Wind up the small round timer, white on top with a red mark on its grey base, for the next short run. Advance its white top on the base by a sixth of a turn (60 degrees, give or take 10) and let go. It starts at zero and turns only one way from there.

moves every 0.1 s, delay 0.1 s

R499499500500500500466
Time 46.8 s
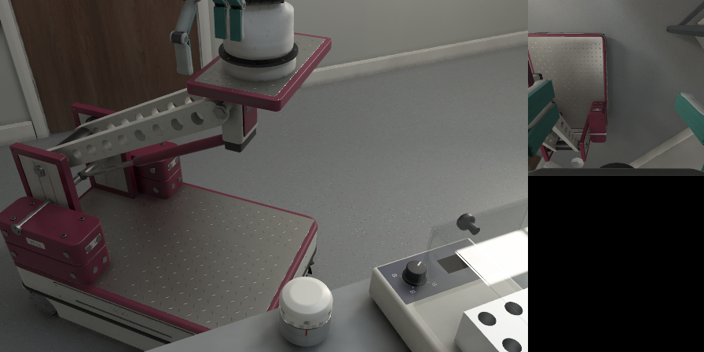C537 R479576420500600500461500408120e494471495

R503499493
R508498480
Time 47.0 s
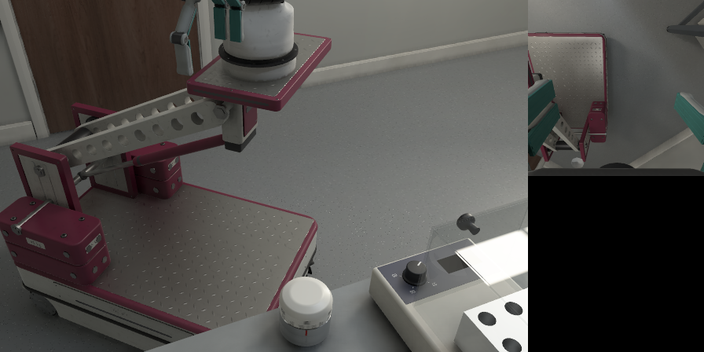C537 R480576418500600500460500408105e494471493

R514499466
R518500455
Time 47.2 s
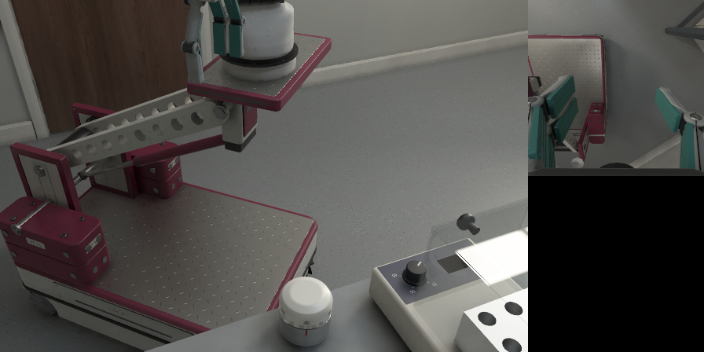C537 R482576414500600500460500408086e495471491

R521501451
R522502450
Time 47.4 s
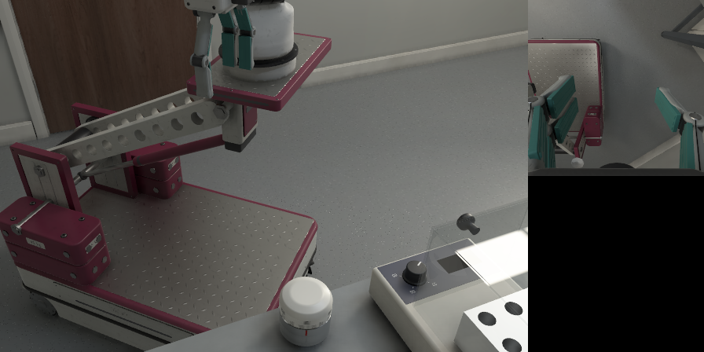C537 R486576403500600501461500408086e497473482

R521504449
R521505450
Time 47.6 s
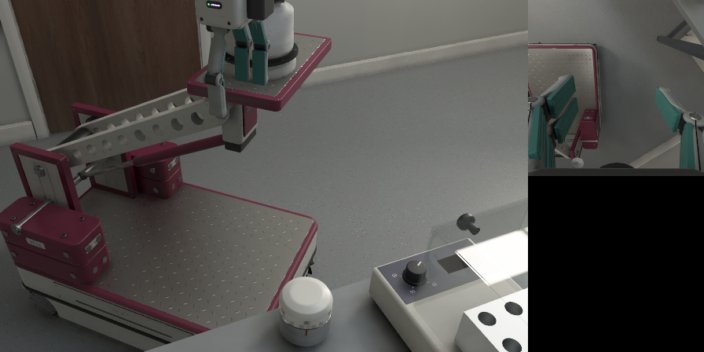C537 R491577392499600501461501408086e500476472

R521506451
R521510452
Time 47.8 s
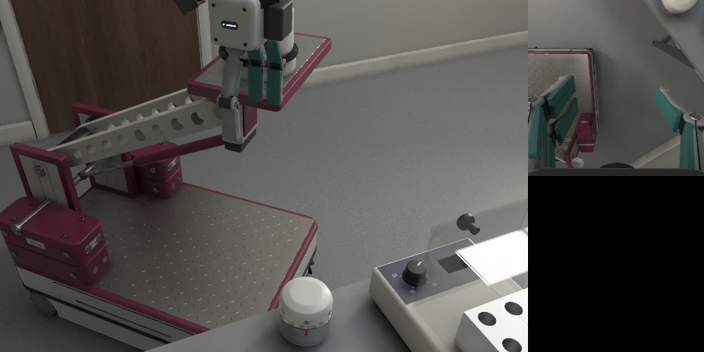C537 R497579379499600501460501408086e504483458

R521515452
R520519452
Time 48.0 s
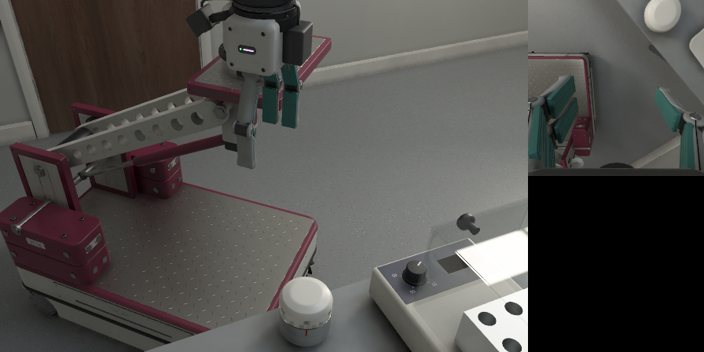C537 R500582371499600501460501408086e506485454

R519524454
R518529458
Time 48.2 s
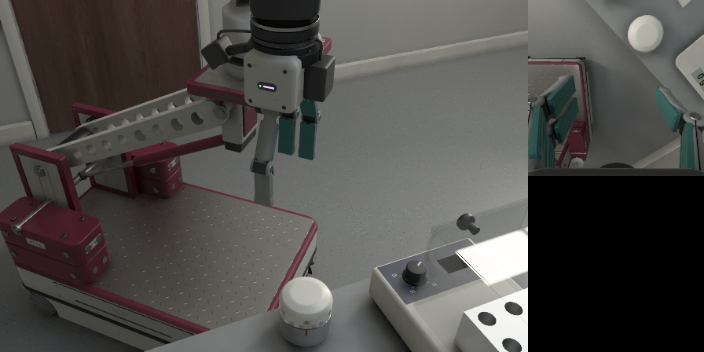C537 R505586360500600501461501408086e508492444

R515532467
R509533478
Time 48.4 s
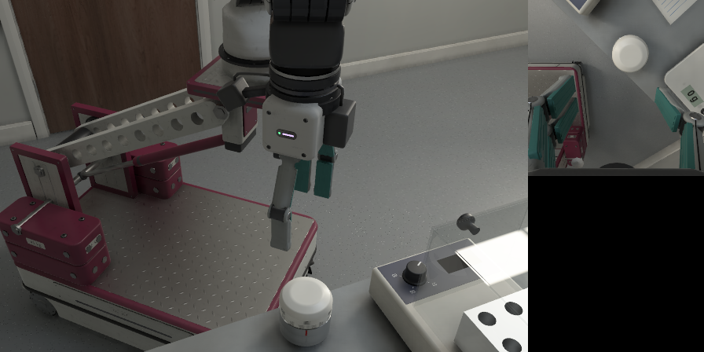C537 R509594351499600501461501408086e510501435

R504531487
R501524494
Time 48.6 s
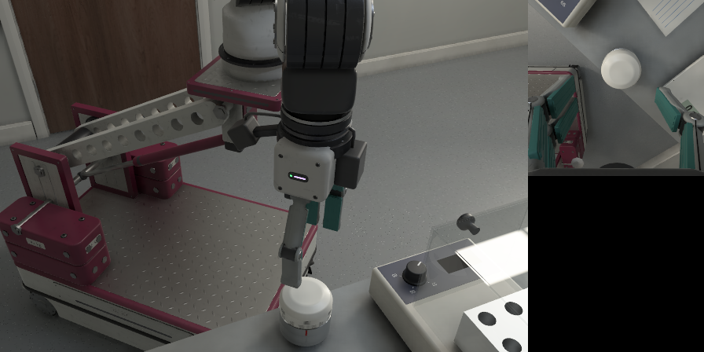C537 R511602347500600501461501408086e511508430

R499515498
hold
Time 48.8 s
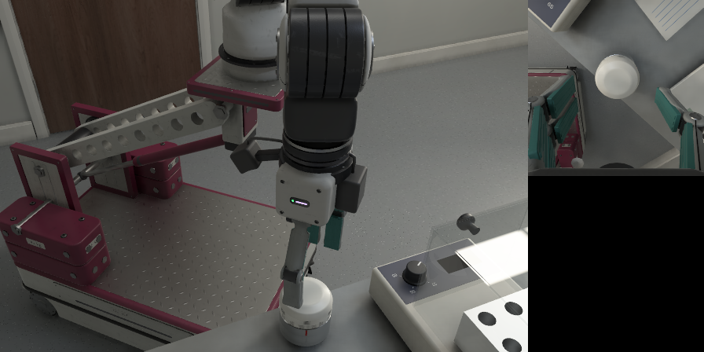C537 R511607346500600501461501408086e512511427

hold
hold
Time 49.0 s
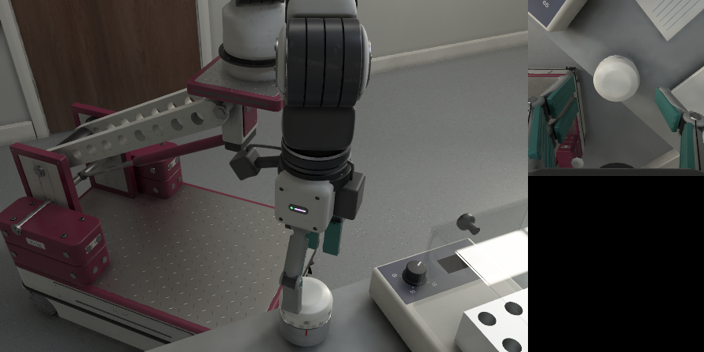C537 R511607346500600500461500408086e512512427

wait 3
R500496502
R499495502
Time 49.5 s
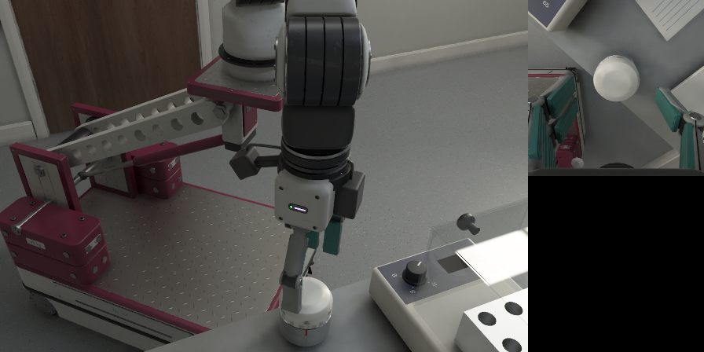C537 R511607346500600500461500408086e512511427

R499496502
hold
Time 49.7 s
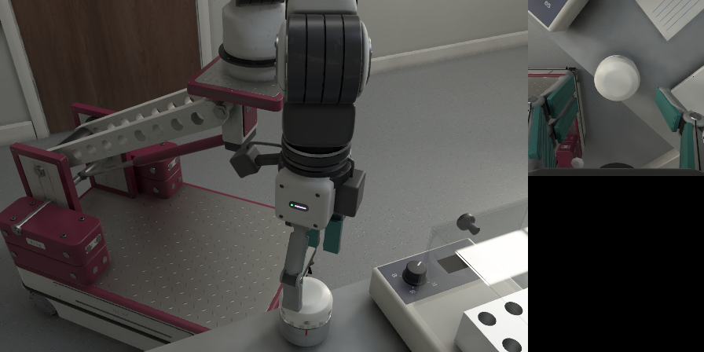C537 R511607346500600500461500408086e512511427

hold
R500499501
R500508500
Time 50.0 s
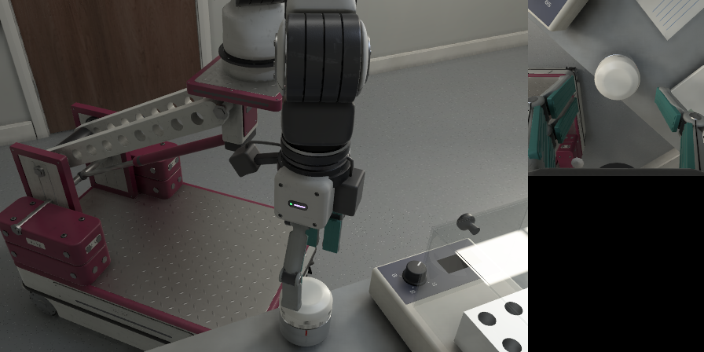C537 R511607346500600500461500408086e512511427

R499517498
R499521498
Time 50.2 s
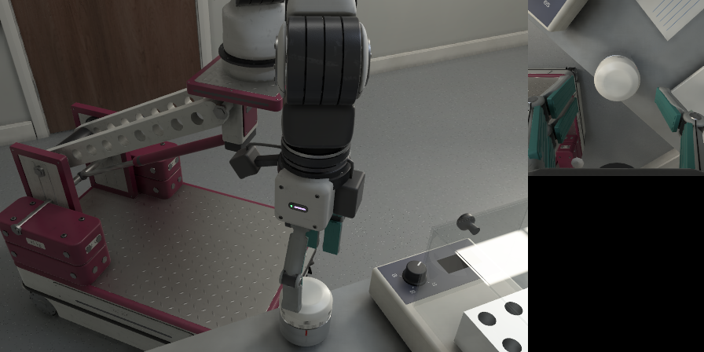C537 R511608346500600500461500408086e512512426

R499519499
R500513501
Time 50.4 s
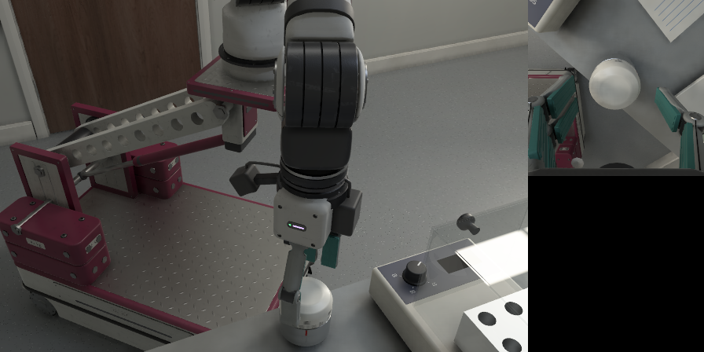C537 R511615345500600500461500408086e512515424

R499507501
hold
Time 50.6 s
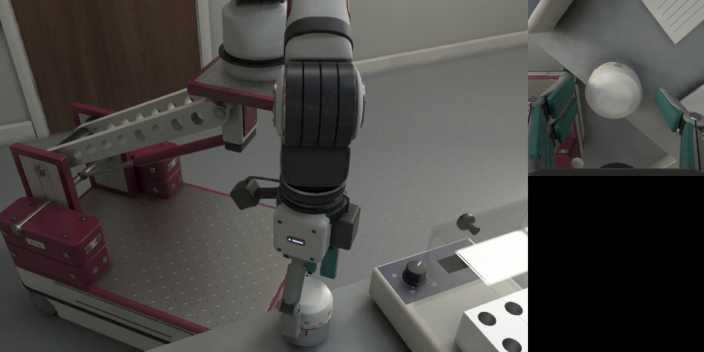C537 R511617345500600500461500408086e512516423

hold
R500497502500500500466
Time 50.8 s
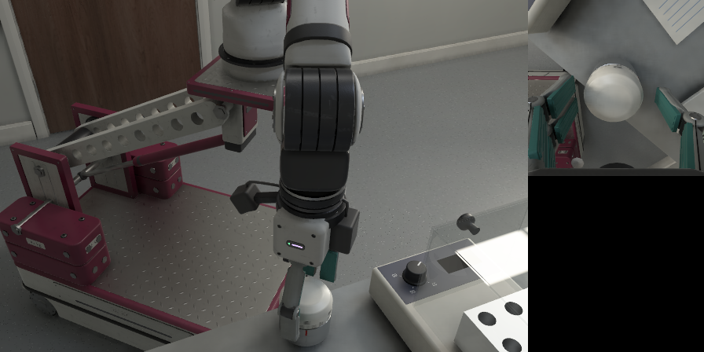C537 R511618345500600500461500408086e512516423

hold
R500498501
hold
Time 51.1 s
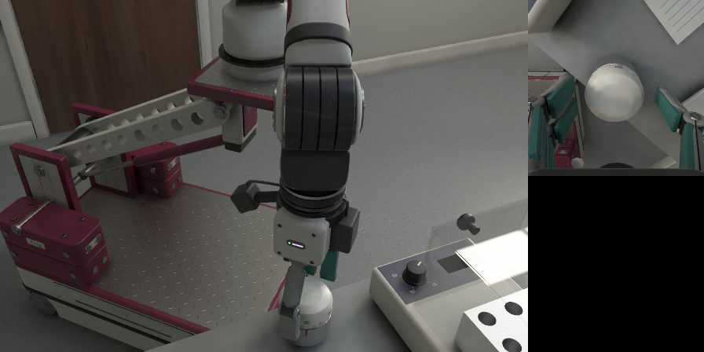C537 R511618345500600500461500408086e512516423

hold
hold
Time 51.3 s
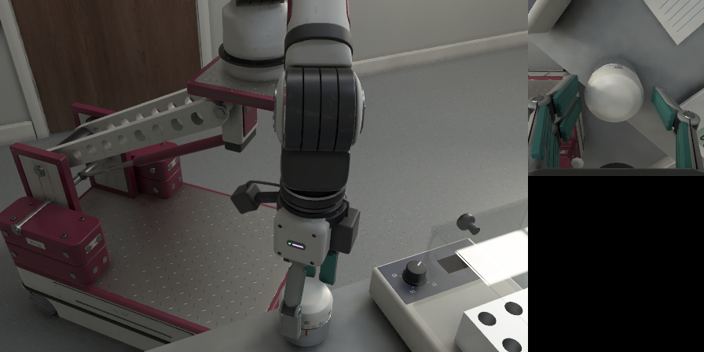C537 R511618345500600500461500408069e512516423

hold
hold
hold
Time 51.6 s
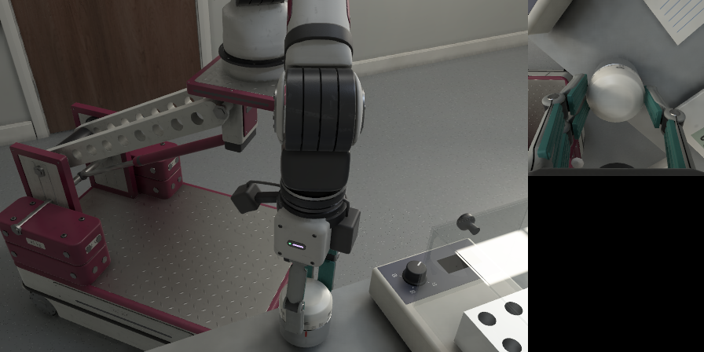C537 R511618345500600501460501408061e512516423

hold
R499500501
R500502501499502500500
R500503501499510500500
R500503501499520500500
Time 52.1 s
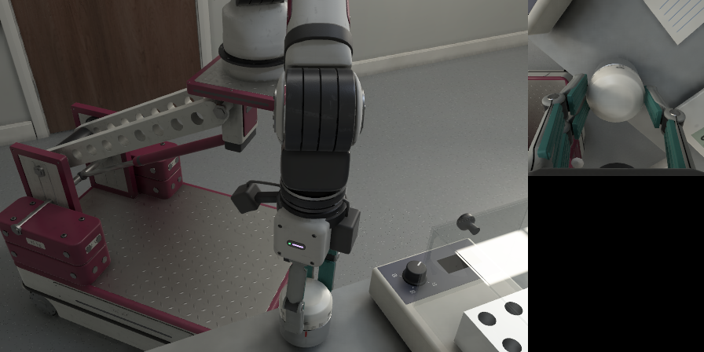C537 R511618345500600500458500409061e512517423

R500503501500532500500
R500503500500542500500
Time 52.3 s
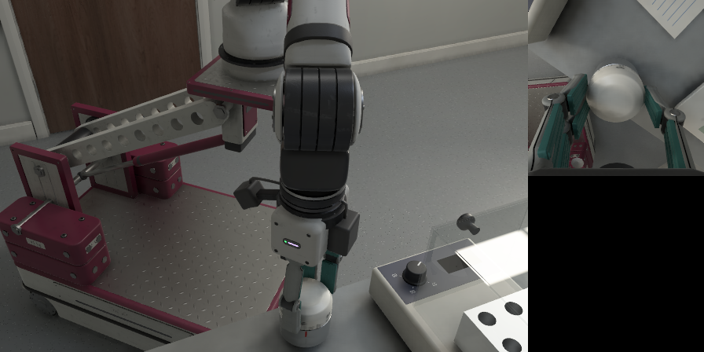C537 R511618345500600500447500415061e513517423

R500503501500546501500
R500503501500546501500
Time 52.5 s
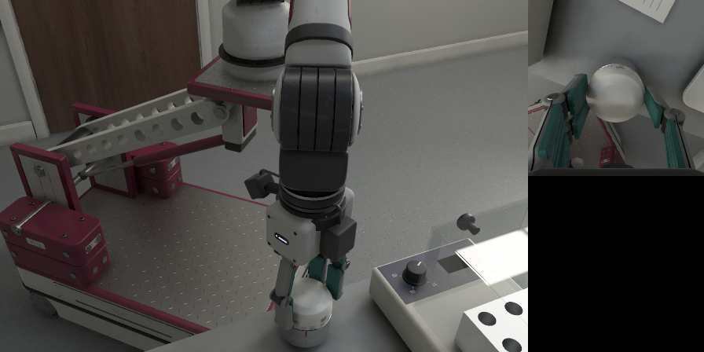C537 R511618345500600501424501435061e515517423

R500503500500538500500
R500503500499528500500
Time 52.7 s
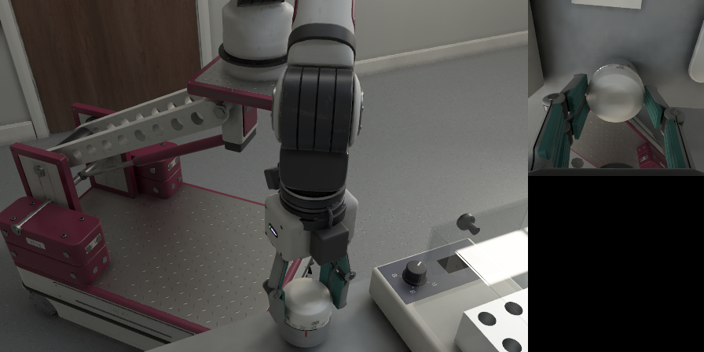C537 R511618345500600501406500465061e518518424

R500503500499515501500
hold
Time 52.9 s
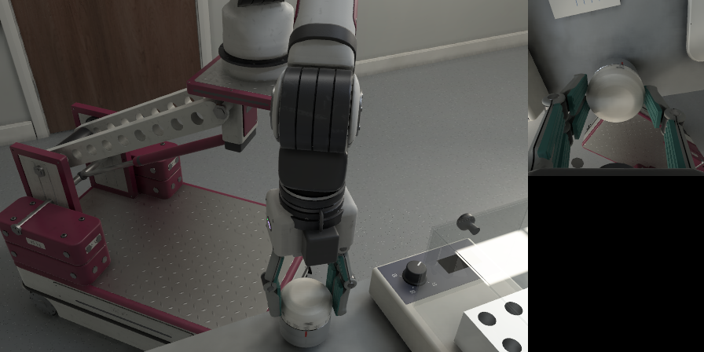C537 R511618345500600500401500485061e519519424

R500503500500501500500
hold
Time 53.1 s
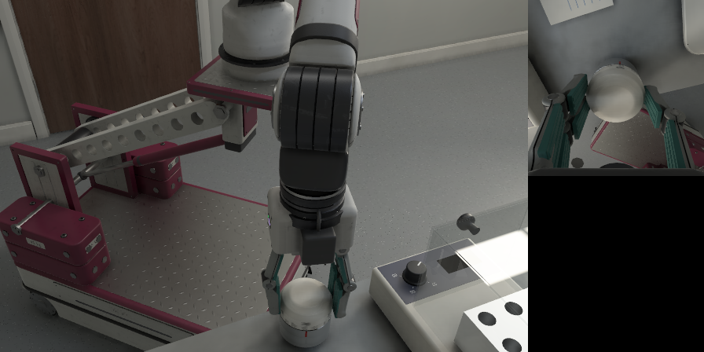C537 R511618345500600500401500490061e520519424

hold
R501501501500500500517
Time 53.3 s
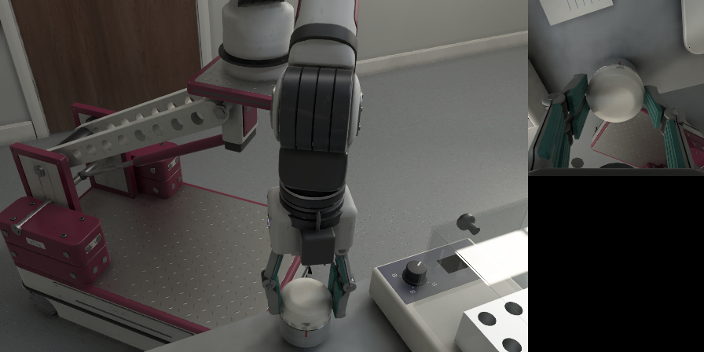C537 R511618345500600500401500490061e520519424

R501499501
R500497501
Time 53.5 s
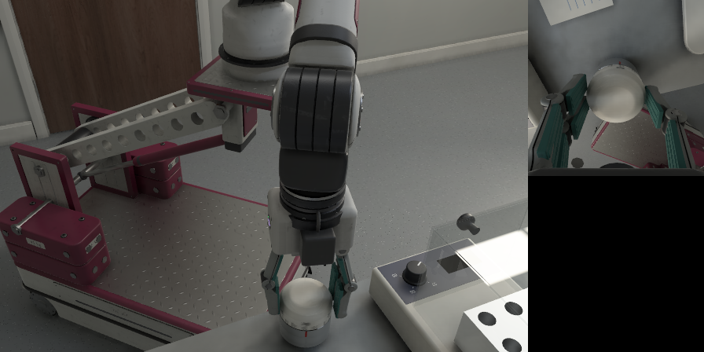C537 R511619345500600501400500490070e520519424

R499493501
R499482501
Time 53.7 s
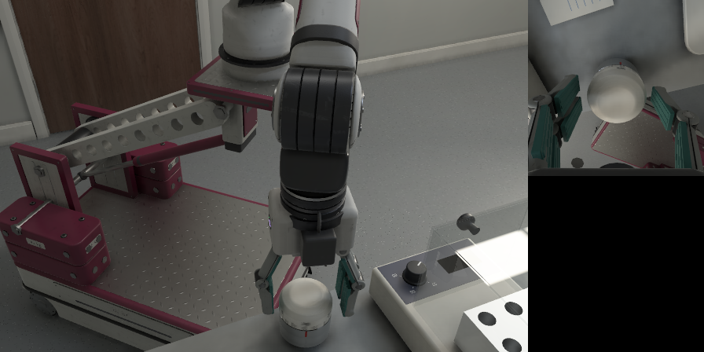C537 R511618345500600501400500490078e520519424

R500469501
R500458501e502485511
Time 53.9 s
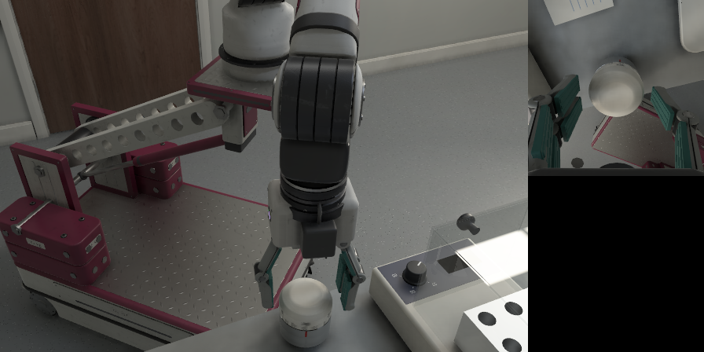C537 R511614345500600500401500490078e520518425

R500454501
R500460501
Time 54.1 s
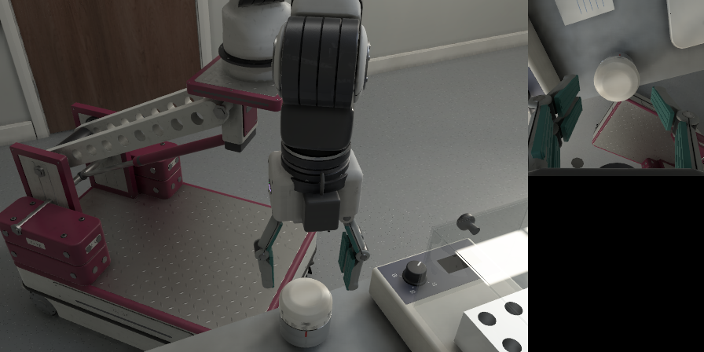C537 R511605345500600500401500490078e520514427

R499470501
R499484501
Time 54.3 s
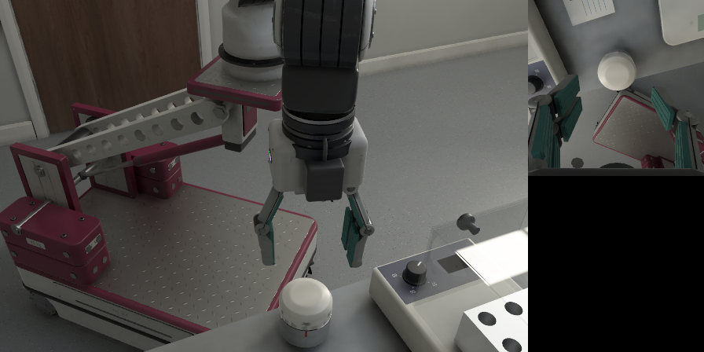C537 R511597345500600500401500490078e520511429

hold
hold
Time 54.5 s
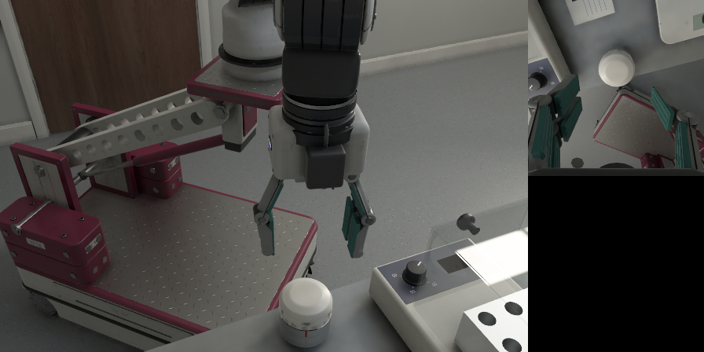C537 R511595345500600500401500490078e519510430

hold
hold
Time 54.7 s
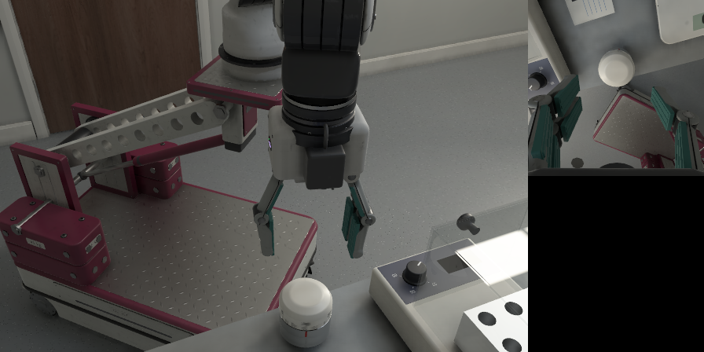C537 R511595345500600501401500490078e519510429

hold
hold
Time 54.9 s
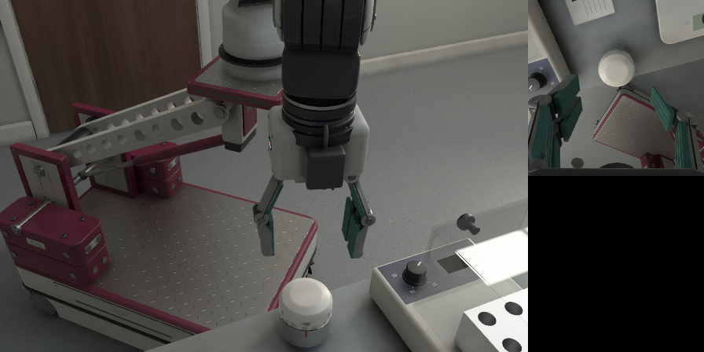C537 R511595345500600501401500490078e519510429

hold
hold
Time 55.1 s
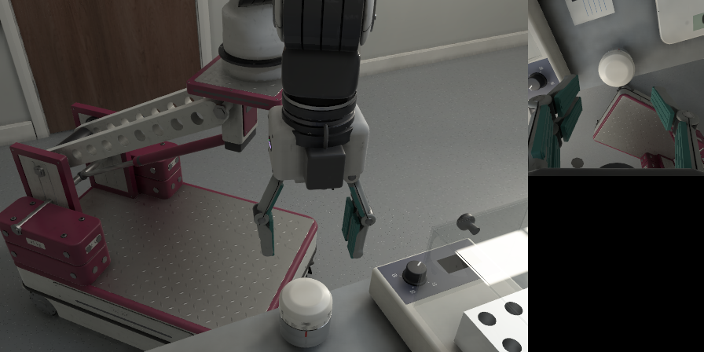C537 R511595345500600501401500490078e519510429

done
